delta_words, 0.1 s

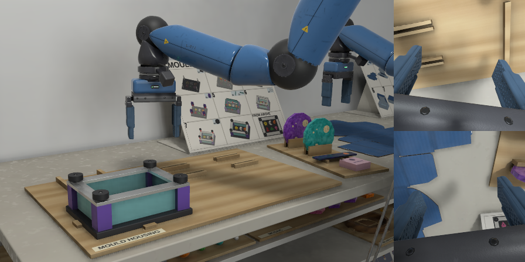R 444 204 1402, 0 100 0, -77 0 -63, 94. L -98 222 1005, -1 100 -1, -97 -1 -24, 94. Base. Camera 345, 0 21 98, 100 -1 0

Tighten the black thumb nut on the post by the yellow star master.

R right 0 L right 2 away 5 ccw 2 tipright 1 B500500500
